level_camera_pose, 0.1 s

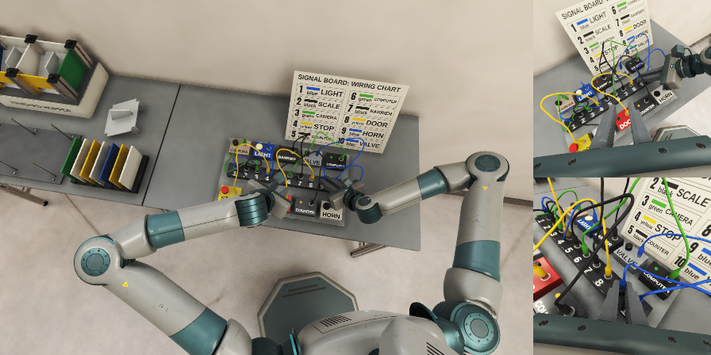R 227 1091 393, -35 70 63, 87 0 49, 12. L 46 888 295, 33 82 47, 83 0 -57, 25. Base. Camera 1157, 0 94 35, 100 0 0
R557773348465570563587500549012 L511722324533582547583500443025 B500500500

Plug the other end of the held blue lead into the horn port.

R557775348465569563587500549000 L512722324
